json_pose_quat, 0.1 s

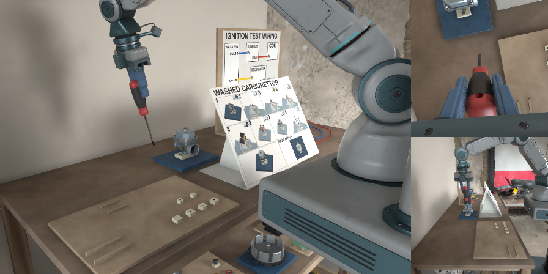R 609 239 260, 1 -23 -97, -100 -2 0, 31. Base. Camera -223 633 407, 77 -57 -30, -60 -80 0
{"arm": {"position": [0.609, 0.239, 0.260], "rotation": [0.079, 0.711, -0.694, 0.083], "gripper": 0.031}, "base": [0.000, 0.000, 0.000]}

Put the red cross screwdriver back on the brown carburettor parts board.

{"arm": {"position": [0.585, 0.285, 0.239], "rotation": [0.107, 0.718, -0.677, 0.119], "gripper": 0.022}}
